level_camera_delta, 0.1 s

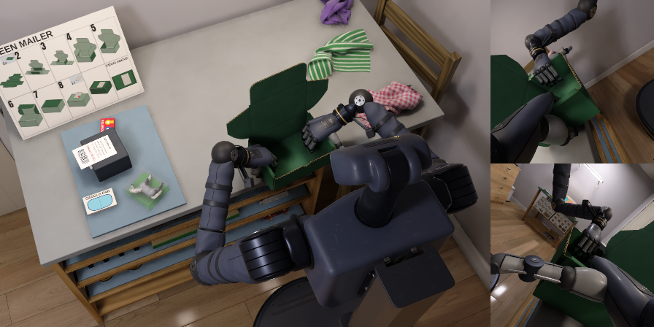R 208 1496 946, -32 94 -13, -83 -34 -44, 24, tips 119 -6 38, 20 37 110, 7 28 99, -7 30 101, -26 40 96. L 55 1490 857, 6 100 3, -87 7 -49, 14, tips 16 -42 124, 21 -71 124, 5 -72 124, -12 -72 121, -27 -74 109. Base. Camera 2307, 0 86 52, 100 0 0

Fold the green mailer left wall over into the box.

R501516496495500500496t501505497i500500500m500500500r500500499l504499500 L505501504500500499486t505466480i500510498m500503499r500502500l500500500 B500500500
